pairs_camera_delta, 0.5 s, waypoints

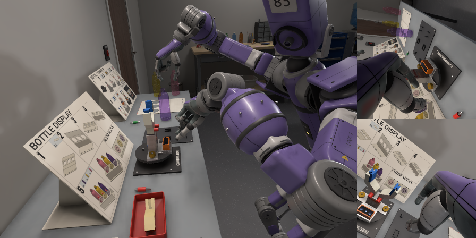R -39 -154 837, 7 91 41, -100 8 1, 22, tips 15 21 125, 15 73 125, 6 43 74, -10 40 66. L 3 44 684, -62 75 25, 3 33 -94, 14, tips 15 -26 125, 15 -67 126, 7 -44 74, -10 -40 66. Base. Camera 1354, -7 -91 -41

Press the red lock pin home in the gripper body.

R: position x=+0 y=+0 z=+0 grip=-1 thumb thumb_x=+0 thumb_y=+0 thumb_z=+0 index index_x=+0 index_y=+0 index_z=+1 middle middle_x=+0 middle_y=+0 middle_z=+0 ring ring_x=+0 ring_y=+0 ring_z=+0 | L: position x=+0 y=+1 z=-2 rotation rx=-0.1 ry=+0.0 rz=-0.1 grip=-1 thumb thumb_x=+0 thumb_y=+0 thumb_z=-1 index index_x=+0 index_y=+0 index_z=+1 middle middle_x=+0 middle_y=+0 middle_z=-1 ring ring_x=+0 ring_y=+0 ring_z=+0 | base forward=+0 left=+0 turn_left=+0.0
